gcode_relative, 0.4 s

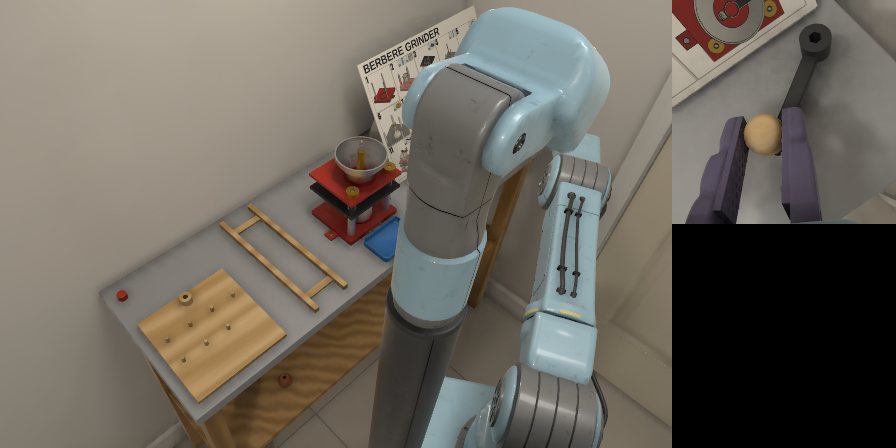R 907 -4 857, 71 40 -57, 49 -87 0, 22. Base. Camera -264 200 1705, 65 15 -74, 22 -98 0

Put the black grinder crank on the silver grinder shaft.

G91 G1 X-62.1 Y30.1 Z14.5 A0.1 B-0.2 C9.8 S0.0
